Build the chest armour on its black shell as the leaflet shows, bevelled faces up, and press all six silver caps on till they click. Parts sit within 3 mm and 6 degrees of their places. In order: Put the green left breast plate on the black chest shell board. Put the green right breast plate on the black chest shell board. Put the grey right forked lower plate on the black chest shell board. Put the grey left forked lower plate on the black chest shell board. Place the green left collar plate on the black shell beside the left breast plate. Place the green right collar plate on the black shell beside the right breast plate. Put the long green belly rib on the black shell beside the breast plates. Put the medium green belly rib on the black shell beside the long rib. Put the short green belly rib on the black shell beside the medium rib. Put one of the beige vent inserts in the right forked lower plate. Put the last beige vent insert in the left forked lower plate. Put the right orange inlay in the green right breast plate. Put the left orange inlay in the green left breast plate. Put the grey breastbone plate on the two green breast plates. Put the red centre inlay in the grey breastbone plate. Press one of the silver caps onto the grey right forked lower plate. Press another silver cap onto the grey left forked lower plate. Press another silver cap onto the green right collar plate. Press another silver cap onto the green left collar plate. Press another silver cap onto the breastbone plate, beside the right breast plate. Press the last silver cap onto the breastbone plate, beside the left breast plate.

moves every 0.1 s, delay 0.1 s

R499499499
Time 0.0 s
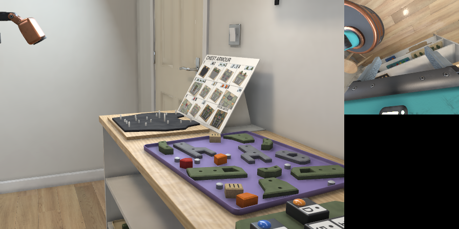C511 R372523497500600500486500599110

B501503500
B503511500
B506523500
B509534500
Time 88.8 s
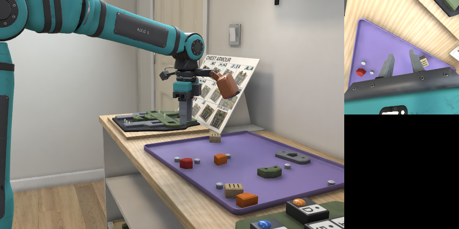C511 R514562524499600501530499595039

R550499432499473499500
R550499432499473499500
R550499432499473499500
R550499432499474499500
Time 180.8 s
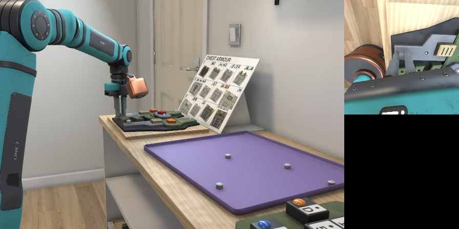C511 R448572602500600500581499559015

hold
R498504499
R498501499
R498499499
R498497499
R498496499
hold
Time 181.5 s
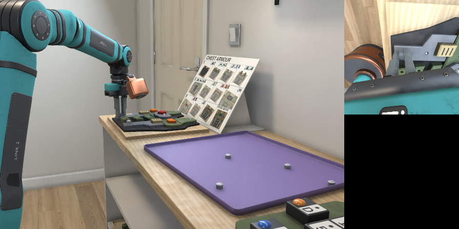C511 R448572602500600500581500559015

hold
hold
R499498499
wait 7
R499499499500500500514
R499499499500500500512
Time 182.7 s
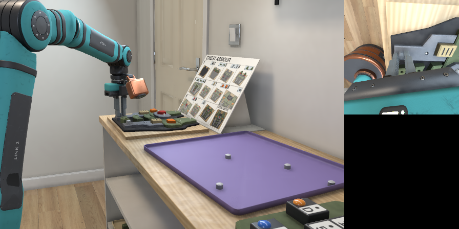C511 R447572602500600500581500559018

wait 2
R500498499
R499490499
R499481498
R505473491
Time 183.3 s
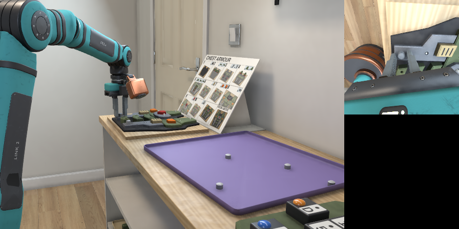C511 R447571602500600500581500559027

R515472481
R529478465
R540486451500500500503
R548494441
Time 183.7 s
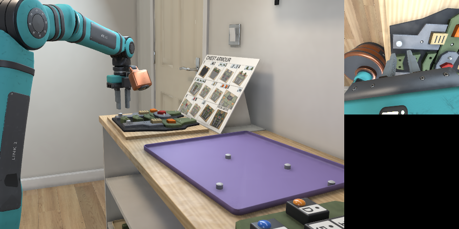C511 R454563594500600500581500559027

R552497437500500500496
R553499436
R553499436
R552499436
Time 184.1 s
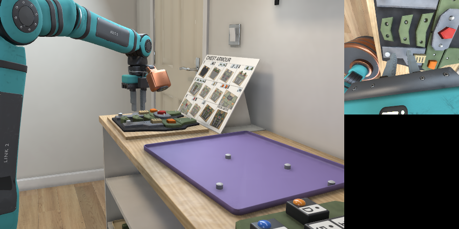C511 R472562573499600501581500559026

R553499436
R553499436
R553499436
R553499436
